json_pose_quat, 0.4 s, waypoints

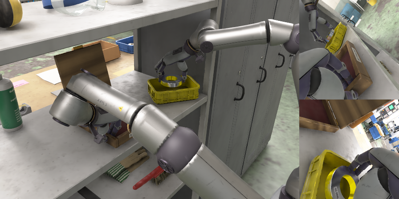R 586 -320 1086, 12 -26 -96, 94 33 2, 77, tips 17 8 137, 27 100 138, 5 103 138, -16 96 134. L 629 74 1029, 27 -23 -94, 21 96 -18, 7, tips 17 -40 136, 23 -63 138, 6 -64 138, -13 -64 133. Camera 162 650 1554, 42 -77 -47, -88 -48 0
{"right": {"position": [0.586, -0.320, 1.086], "rotation": [0.126, 0.573, 0.806, -0.075], "gripper": 0.077, "thumb": [0.017, 0.008, 0.137], "index": [0.027, 0.100, 0.138], "middle": [0.005, 0.103, 0.138], "ring": [-0.016, 0.096, 0.134]}, "left": {"position": [0.629, 0.074, 1.029], "rotation": [0.145, 0.094, 0.980, -0.103], "gripper": 0.007, "thumb": [0.017, -0.040, 0.136], "index": [0.023, -0.063, 0.138], "middle": [0.006, -0.064, 0.138], "ring": [-0.013, -0.064, 0.133]}}

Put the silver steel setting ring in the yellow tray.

{"right": {"position": [0.585, -0.323, 1.087], "rotation": [0.128, 0.576, 0.804, -0.077], "gripper": 0.062, "thumb": [0.020, 0.050, 0.128], "index": [0.025, 0.073, 0.136], "middle": [0.005, 0.086, 0.136]}, "left": {"position": [0.629, 0.074, 1.028], "rotation": [0.145, 0.092, 0.980, -0.103], "gripper": 0.000, "thumb": [0.019, -0.058, 0.130], "index": [0.022, -0.055, 0.135], "middle": [0.005, -0.054, 0.133], "ring": [-0.013, -0.062, 0.133]}}
